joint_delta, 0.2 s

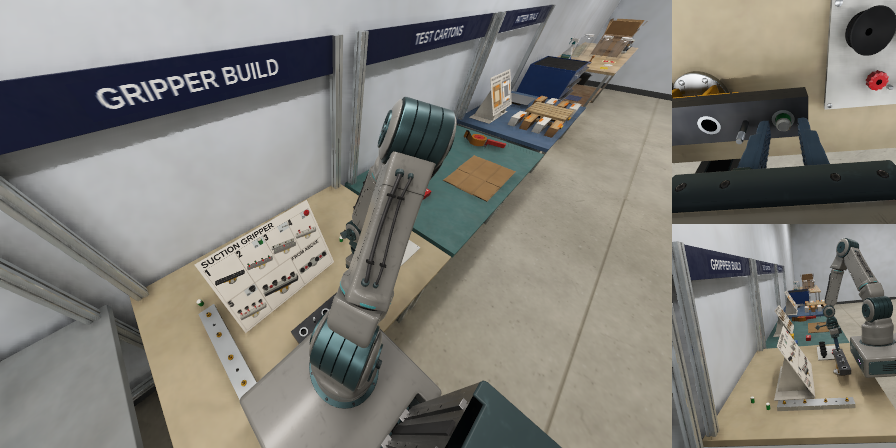R joints 71 34 22 139 -52 25 -2, 224 -257 111, -17 0 -98, 0 -100 0, 30. Torso joints 615. Base. Camera -17 96 826, 51 -46 -73, -67 -74 0

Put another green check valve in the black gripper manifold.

R512489544462558555460505 B500500500
